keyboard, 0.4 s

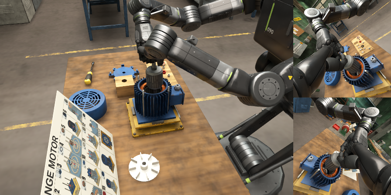R 14 427 740, 7 97 -23, 17 -24 -95, 0, tips 35 65 102, 21 42 63, 4 41 64, -10 37 59, -22 38 54. L 22 429 690, -2 98 21, 21 21 -95, 0, tips 35 -64 102, 22 -40 61, 5 -43 68, -10 -38 59, -22 -37 54. Base. Camera 702, -1 64 77, 100 1 0

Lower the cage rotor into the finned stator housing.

R> d1 f16 s1 middle 1 -1 1 L> a1 f16 index 0 0 1 middle 1 1 -1
